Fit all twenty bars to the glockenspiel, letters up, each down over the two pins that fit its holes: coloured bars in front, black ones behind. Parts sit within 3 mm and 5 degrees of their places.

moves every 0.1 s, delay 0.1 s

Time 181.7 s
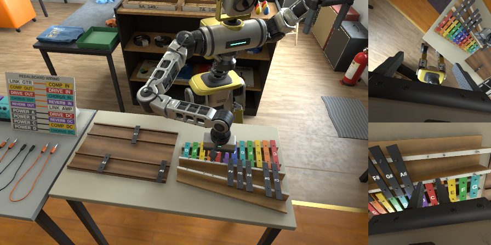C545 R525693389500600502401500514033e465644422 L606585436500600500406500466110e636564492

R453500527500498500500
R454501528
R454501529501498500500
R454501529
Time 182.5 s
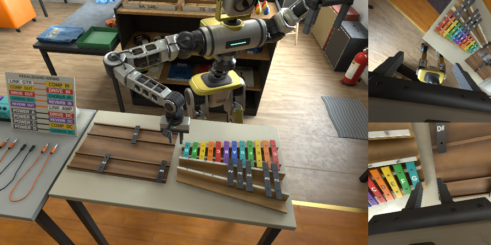C545 R486694413501600501400501510032e430627453 L606585436500600500406500466110e636564492

R453500529e487462550
R452500528500499500500
R452500526500498500500
R452500526
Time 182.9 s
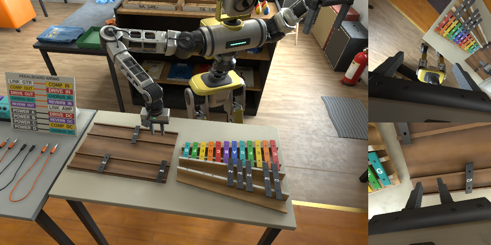C545 R465694424500600500400500508032e424610473 L606585436500600500406500466110e636564492

R453501527500499500500
R455506526499499500500
R460516523e505491520
R468525518e500502509
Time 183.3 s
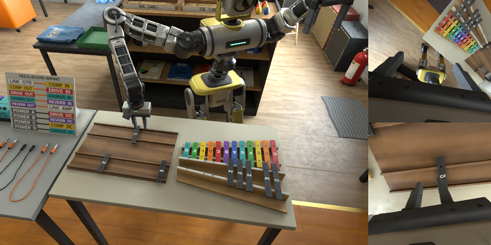C545 R446696435500600499400500506032e427598490 L606585436500600500406500466110e636564492

R480529510e497507496
R490527505
R497521502
R500513501
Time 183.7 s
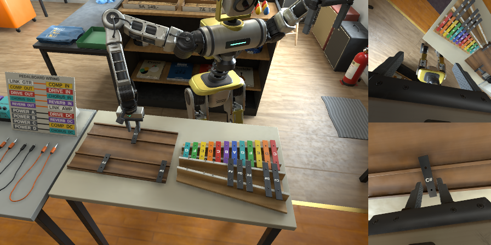C545 R438707439500600500400500506032e426600489 L606585436500600500406500466110e636564492

hold
R500501500
hold
R500500500500499500500
hold
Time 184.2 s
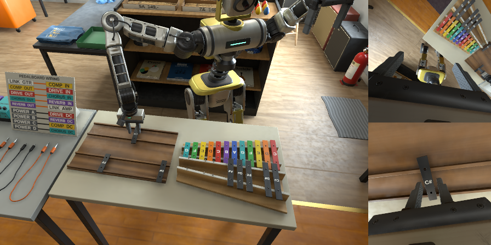C545 R438709440500600500400500506032e425602487 L606585436500600500406500466110e636564492

hold
R502502500
R503504500
R502507500
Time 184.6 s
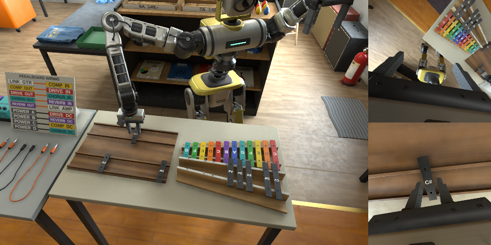C545 R438710440500600499400500505032e425602487 L606585436500600500406500466110e636564492

R501509501
R500508501
R500505500
hold
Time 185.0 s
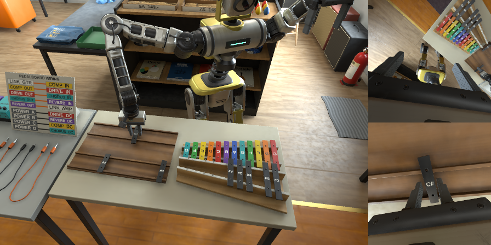C545 R439713440500600500400500505032e425603485 L606585436500600500406500466110e636564492

hold
R500500500500500500468
hold
hold
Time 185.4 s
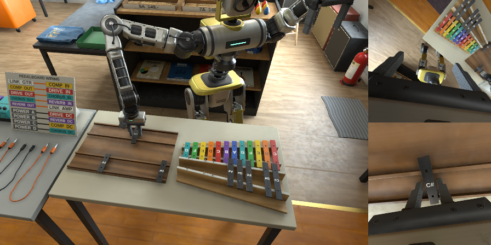C545 R439713440500600500400500505022e425603485 L606585436500600500406500466110e636564492

hold
R500498500
R500491499
R501481499
R505468497
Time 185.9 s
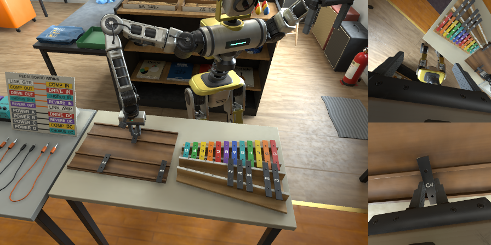C545 R439712440500600500400500505021e425603485 L606585436500600500406500466110e636564492

R511458494e506488519
R521458487500501500500e503495513
R531466480e499502497
R539479474501501500500e495511478
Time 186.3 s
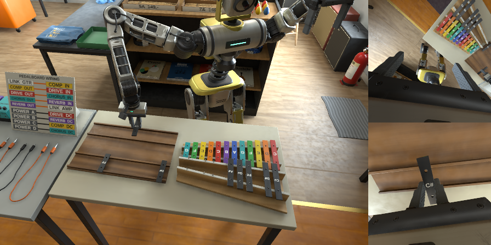C545 R444696437500600499400500505021e427598492 L606585436500600500406500466110e636564492

R545491470501502500500
R547497468
R547499467499502500500
R548501467
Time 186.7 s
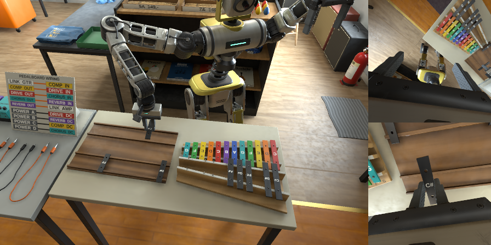C545 R462690425499600500400499507021e425606479 L606585436500600500406500466110e636564492

R549501467500502499500
R549500468
R548499469500502500500
R549499469
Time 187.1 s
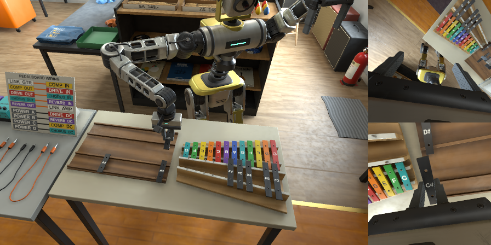C545 R483691411500600500400500510021e428623457 L606585436500600500406500466110e636564492

R549500467499501500500e535532452
R548501467499501500500
R546501468499502500500
R546503470
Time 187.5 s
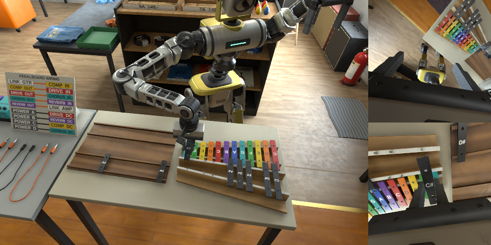C545 R503691398500600500401500512021e443638437 L606585436500600500406500466110e636564492

R544504471
R536509476
R527513482
R515514490
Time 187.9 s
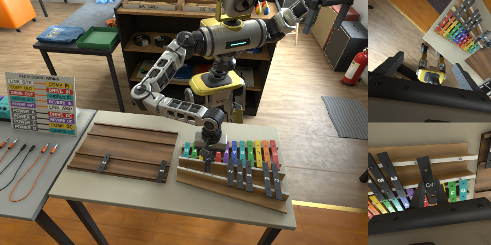C545 R521693386499600500401499514021e461644424 L606585436500600500406500466110e636564492

R505512496
R500508500
hold
R500500500
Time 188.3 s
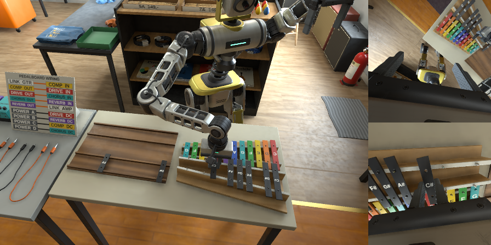C545 R525698383500600500401500513021e465647423 L606585436500600500406500466110e636564492

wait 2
R499500499
R499501499500501500500
R499503500
R500504500
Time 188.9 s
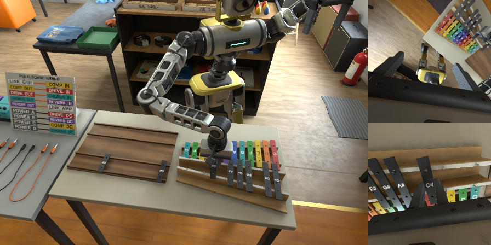C545 R525698383500600500401500514021e465647423 L606585436500600500406500466110e636564492

R500505500
R500506500
R500506500
R500505500
